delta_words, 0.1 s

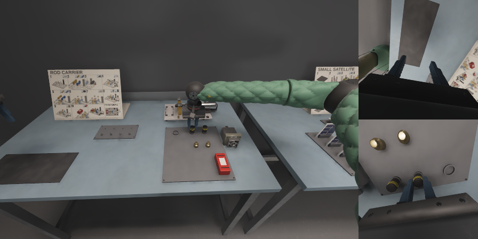R 73 494 568, 0 100 0, -100 0 -5, 25. L -635 324 379, 0 100 0, -6 0 100, 62. Base. Head 0 38. Camera 539, 0 62 79, 100 0 0

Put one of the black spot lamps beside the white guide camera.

R up 9 close 24 B500500500
